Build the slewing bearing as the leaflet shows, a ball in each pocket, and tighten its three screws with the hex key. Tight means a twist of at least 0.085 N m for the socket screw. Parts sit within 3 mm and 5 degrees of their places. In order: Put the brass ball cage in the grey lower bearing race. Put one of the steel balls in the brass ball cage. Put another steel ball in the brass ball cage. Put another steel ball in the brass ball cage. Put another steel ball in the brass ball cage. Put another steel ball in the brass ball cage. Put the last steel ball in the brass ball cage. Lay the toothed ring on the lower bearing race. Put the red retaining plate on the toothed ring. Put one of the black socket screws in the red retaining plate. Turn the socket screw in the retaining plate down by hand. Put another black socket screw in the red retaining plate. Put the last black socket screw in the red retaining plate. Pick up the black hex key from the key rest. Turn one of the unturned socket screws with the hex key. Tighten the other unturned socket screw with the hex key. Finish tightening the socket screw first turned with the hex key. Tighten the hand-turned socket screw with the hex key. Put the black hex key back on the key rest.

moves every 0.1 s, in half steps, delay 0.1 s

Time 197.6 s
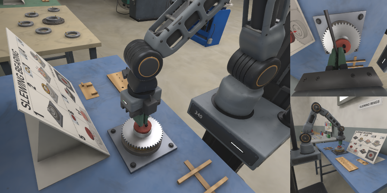C539 R501598339504600500581497558005e560496366

R500508498500538498500
R502508500500540500500
R502506500500540500500
R502508500500538500500
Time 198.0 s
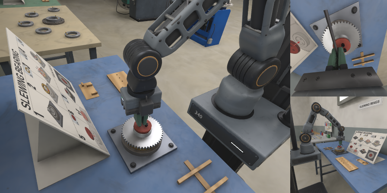C539 R501598339504600499594496534005e560496366

R502508500500538500500
R500508500500538500500
R500508500500538498500
R500508500500538498500
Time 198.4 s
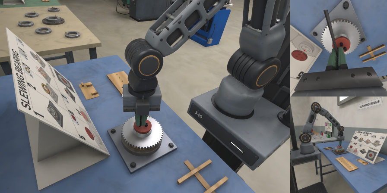C539 R501598339503600498600497507005e561496366

R500508500500538500500
R500508500500538500500
R500508500500540500500
R500508500500540500500
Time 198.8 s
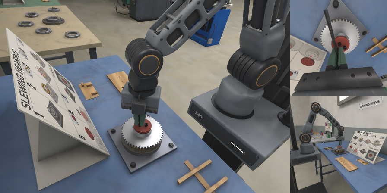C539 R501598339503600497598497480005e561496366

R500508500500538500500
R502502500500528500500
R502498500500510500500
R502498500500496500500
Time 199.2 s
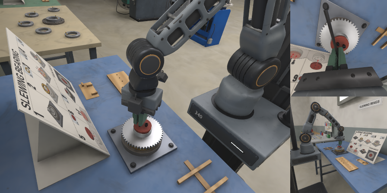C539 R501598339502600496590497456005e561495367

R502498500500490498500
R500498500
R500496500500496500500
R500494500
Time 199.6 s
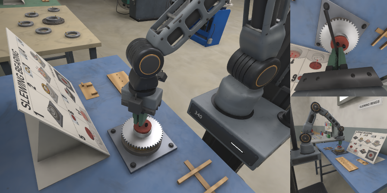C539 R501597339502600496591496459005e561495367

R500492500
hold
hold
hold
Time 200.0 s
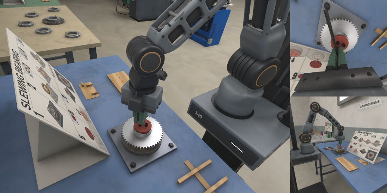C539 R501596339502600496592497460005e562495367

R500500500
R500500500502500502500
R500500500506500502500
R500500500506500502500
R500500498506494502500
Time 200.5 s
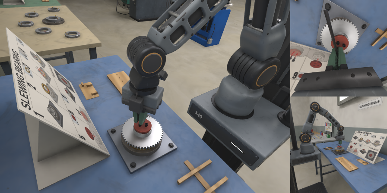C539 R501596339501600498592499460005e562495367

R500500500504464502500
R500500500502432502500
R500500500500416500500
R500500500500412500500
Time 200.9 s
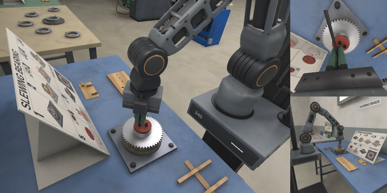C539 R501596339499600500600501492005e563495366

R500500500500412500500
R500500500500412500500
R500500500500412500500
R500500500500412500500
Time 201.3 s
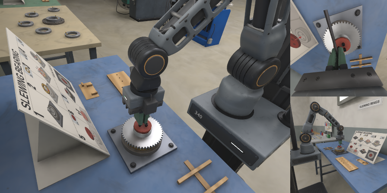C539 R501596339499600500585501553005e563495366

R500500500502412500500
R500498500502412500500
R500500500500412500500
R500500500500412498500
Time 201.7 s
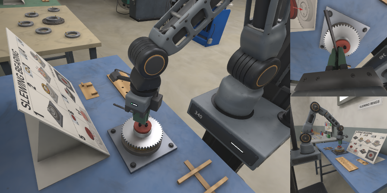C539 R501596339499600500536500593005e563495366

R500500502500412500500
R500500500500412500500
R500500500500412500500
R500500500500412500500
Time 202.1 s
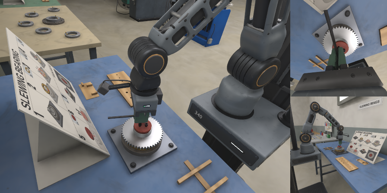C539 R501596339500600500474500596005e563495367

R500500500500412500500
R500500500502412500500
R500500500502410500500
R500500500500418500500
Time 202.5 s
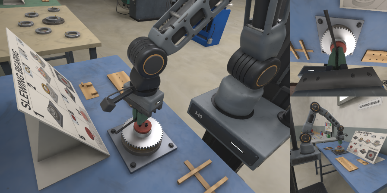C539 R501596339500600500421500561005e563495366

R500498500500448500500
R500500500500480500500
hold
hold
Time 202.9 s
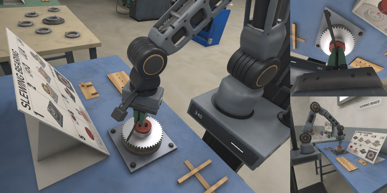C539 R501596339500600500406500534005e563495366

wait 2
R500502500
R500504500
R500506500
R500504500
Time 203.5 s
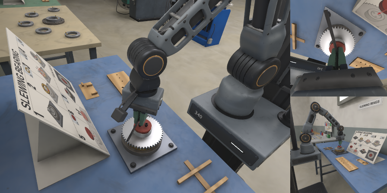C539 R501597339500600500406500534005e562495366

R500504500
hold
R500506500
hold
R500502500
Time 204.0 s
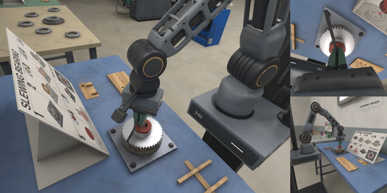C539 R501598339500600500406500534005e562495366

hold
R500502500
R500504500
R500506500
hold
R500508500
R500508500500512500500
R500508500500532500500
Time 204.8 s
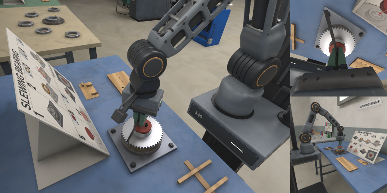C539 R501598339500600500406500535005e562495366

R500508500500548500500
R500508500500556500500
R500508500500556500500
R500506500500556498500
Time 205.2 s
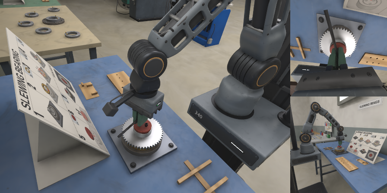C539 R501598339499600500423500564005e562495366

R500506500500556498500
R500508500500556500500
R500508500500556500500
R500508500500556500500
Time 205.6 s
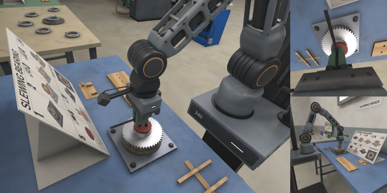C539 R501598339499600500454500589005e562495366

R500508500500556500500
R500508500500556500500
R500506500500558500500
R500508500500558500500
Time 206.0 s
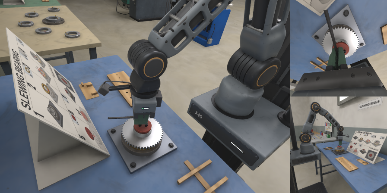C539 R501598339499600500492500600005e562495366

R500508500500556500500
R500508500500556500500
R500506500500556500500
R500508500500556500500
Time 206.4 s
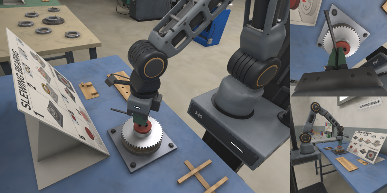C539 R501598339499600500532500595005e562495366

R500508500498556500500
R500508500500556500500
R500506500500556500500
R500508500500556500500
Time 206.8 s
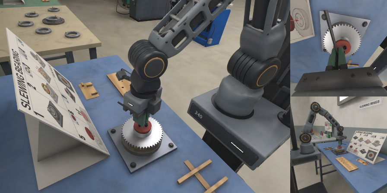C539 R501598339499600500567501575005e562495366

R500508500500556500500
R502508500500556500500
R500506500500556498500
R500508500500556498500
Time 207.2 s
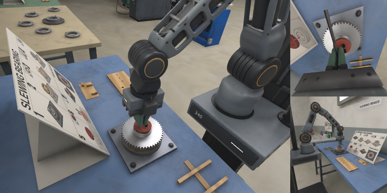C539 R501598339499600500590501543005e562495366

R500508500500556500500
R502508500500556502500
R500508500500556500500
R500508500500556498500
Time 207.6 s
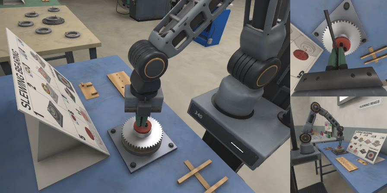C539 R501598339499600500600501504005e562495366

R502508500500556500500
R500508500500556500500
R502502502500542500500
R500498502500518498500
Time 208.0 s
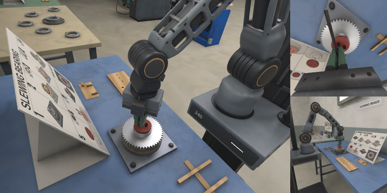C539 R501598339499600501594501466005e562495366

R502498502500498500500
R500498502500492500500
R500496500500492500500
R500494500
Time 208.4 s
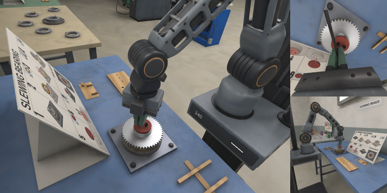C539 R501598339499600500594501465005e562495366

R500492500
R500492500
hold
hold
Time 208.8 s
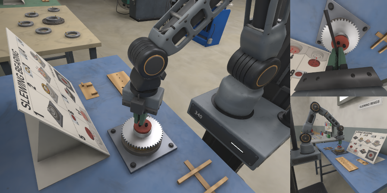C539 R501596339499600500594501467005e563495366

R500500500
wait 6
R500500500500480500500
R500500500500446500500
R500500500500422500500
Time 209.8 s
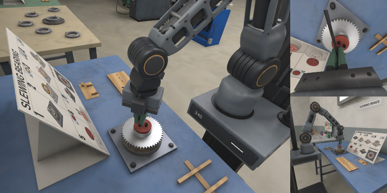C539 R501596339499600500597501476005e563495366

R500500500500414500500
R500500500500412500500
R500500500500412500500
R500500500502412500500
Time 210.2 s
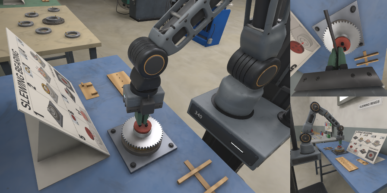C539 R501596339499600500593501538005e563495366

R500500500502412500500
R500500500500412500500
R500500500500412500500
R500500500500412500500
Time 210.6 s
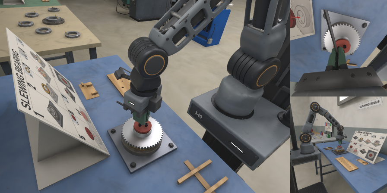C539 R501596339499600500552501585005e563495366

R500500500500412500500
R500500500500412500500
R500500500502412500500
R500500500502412500500
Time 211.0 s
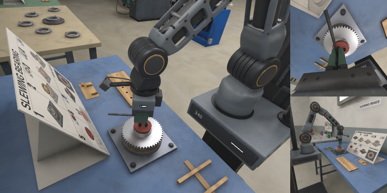C539 R501596339499600499490500600005e563495367

R500500500500410500500
R500500500500412498500
R500500500500412500500
R500500500500412500500
